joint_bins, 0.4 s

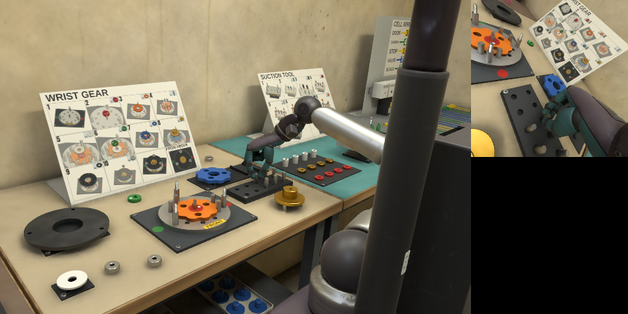R joints 88 77 108 94 -59 69 -23, 496 -198 895, 5 3 -100, 83 55 6, 3, tips 15 37 124, 24 55 126, 6 55 125, -10 40 61, -21 39 55. Torso joints 499. Base. Camera -242 604 1338, 68 -65 -34, -68 -73 5

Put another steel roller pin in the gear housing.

127 125 131 125 131 131 128 0 129 130 128 128 128 128 128 127 128 128 129 125 128 128 126 128 128 128 128
